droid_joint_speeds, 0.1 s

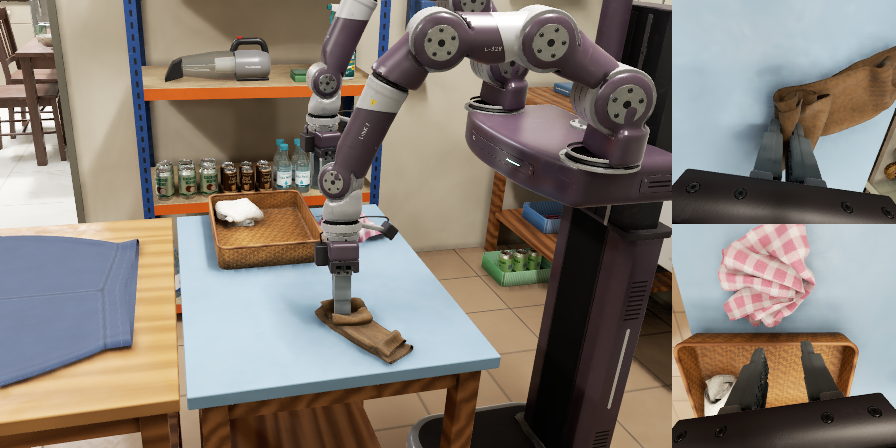R joints 1 39 12 105 0 24 -11, 450 -194 931, 0 0 -100, -18 98 0, 38. L joints -13 56 23 77 -28 28 30, 491 142 824, 2 22 -97, 14 96 22, 11. Torso joints 770. Base. Camera 756 1064 1398, -24 -89 -40, -97 25 3

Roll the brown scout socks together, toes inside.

[0.01, 0.00, 0.00, 0.01, 0.01, 0.00, -0.02, 0.60, 0.56, -0.34, -0.12, 0.47, 1.95, -0.25, -2.05, 0.94, 0.000, 0.000, 0.000, 0.00]
